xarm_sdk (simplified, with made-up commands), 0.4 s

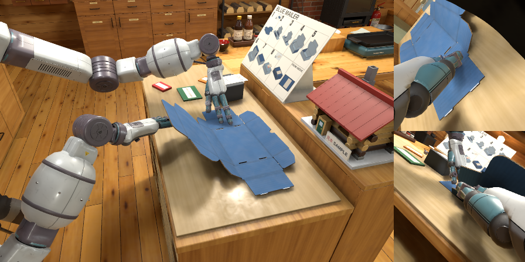R 599 -8 799, 33 12 -93, 88 32 36, 35, tips 72 128 92, 38 177 119, 7 190 126. L 893 215 791, 21 11 -97, 8 99 13, 36, tips 72 -128 92, 38 -178 119, 5 -191 125. Base. Camera 538 -760 1388, 21 79 -57, 96 -26 -1
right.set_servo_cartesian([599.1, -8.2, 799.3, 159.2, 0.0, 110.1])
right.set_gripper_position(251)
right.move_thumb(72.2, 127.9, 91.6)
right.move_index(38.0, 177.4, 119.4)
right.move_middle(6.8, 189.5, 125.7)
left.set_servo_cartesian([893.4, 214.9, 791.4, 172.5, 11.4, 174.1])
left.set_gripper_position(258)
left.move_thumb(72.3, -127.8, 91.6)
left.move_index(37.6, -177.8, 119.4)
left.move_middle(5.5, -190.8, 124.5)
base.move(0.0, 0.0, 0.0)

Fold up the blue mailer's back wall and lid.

right.set_servo_cartesian([620.6, -11.3, 822.1, 163.5, 0.1, 110.1])
right.set_gripper_position(264)
right.move_thumb(72.3, 127.8, 91.7)
right.move_index(37.8, 176.9, 119.6)
right.move_middle(5.6, 193.3, 121.2)
left.set_servo_cartesian([893.7, 216.9, 782.6, 169.1, 10.9, 173.6])
left.set_gripper_position(153)
left.move_thumb(72.8, -127.7, 91.5)
left.move_index(36.7, -176.9, 120.0)
left.move_middle(10.5, -180.6, 134.4)
base.move(0.0, -0.1, 0.0)
